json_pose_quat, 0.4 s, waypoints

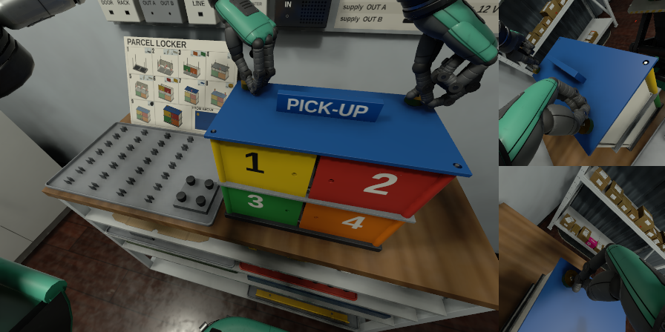R 511 -157 293, 1 1 -100, 2 -100 -1, 0, tips 11 57 118, 20 36 118, 6 66 122, -10 43 56, -22 42 51. L 515 129 288, 2 -1 -100, 40 92 -1, 0, tips 23 -57 118, 24 -62 126, 7 -56 123, -10 -43 56, -22 -42 51. Base. Head 15 40. Camera 141 22 478, 64 20 -74, 26 -96 -4
{"right": {"position": [0.511, -0.157, 0.293], "rotation": [0.005, -1.000, -0.008, -0.004], "gripper": 0.000, "thumb": [0.011, 0.057, 0.118], "index": [0.020, 0.036, 0.118], "middle": [0.006, 0.066, 0.122], "ring": [-0.010, 0.043, 0.056], "little": [-0.022, 0.042, 0.051]}, "left": {"position": [0.515, 0.129, 0.288], "rotation": [0.010, 0.203, 0.979, -0.005], "gripper": 0.000, "thumb": [0.023, -0.057, 0.118], "index": [0.024, -0.062, 0.126], "middle": [0.007, -0.056, 0.123], "ring": [-0.010, -0.043, 0.056], "little": [-0.022, -0.042, 0.051]}, "base": [0.000, 0.000, 0.000], "head": [0.269, 0.698]}

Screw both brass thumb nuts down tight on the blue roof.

{"right": {"position": [0.516, -0.161, 0.288], "rotation": [0.000, -0.992, -0.127, 0.003], "gripper": 0.038, "thumb": [0.013, 0.020, 0.124], "index": [0.025, 0.076, 0.126], "middle": [0.006, 0.076, 0.125], "ring": [-0.010, 0.041, 0.065], "little": [-0.021, 0.040, 0.058]}, "left": {"position": [0.519, 0.136, 0.288], "rotation": [-0.006, 0.083, 0.997, 0.001], "gripper": 0.039, "thumb": [0.015, -0.018, 0.124], "index": [0.024, -0.077, 0.126], "middle": [0.007, -0.076, 0.125], "ring": [-0.010, -0.040, 0.062], "little": [-0.021, -0.039, 0.059]}}
